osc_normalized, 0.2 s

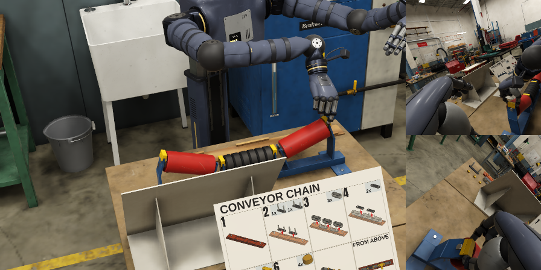R 630 -78 180, 2 -10 -99, 93 -36 5, 16, tips 14 25 124, 15 67 125, 7 45 63, -10 42 56, -22 42 51. L 654 161 337, -9 -62 -78, -50 71 -50, 96, tips 15 12 123, 21 -106 124, 4 -106 125, -13 -107 122, -28 -104 102. Camera 1650 -1204 1079, -71 47 -53, 58 81 -7

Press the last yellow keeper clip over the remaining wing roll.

[0.006, 0.003, -0.016, 0.000, 0.000, 0.000, 1.00, 0.006, 0.033, -0.017, 0.003, -0.028, -0.009, 0.000, 0.000, 0.000, 0.000, 0.000, 0.000, 0.000, 0.000, 0.000, 0.000, 0.001, 0.000, 0.000, 0.000, 0.000, -1.00, 0.000, 0.000, 0.000, 0.000, 0.000, 0.000, 0.000, 0.000, 0.000, 0.000, 0.000, 0.000, 0.000, 0.000, 0.000]
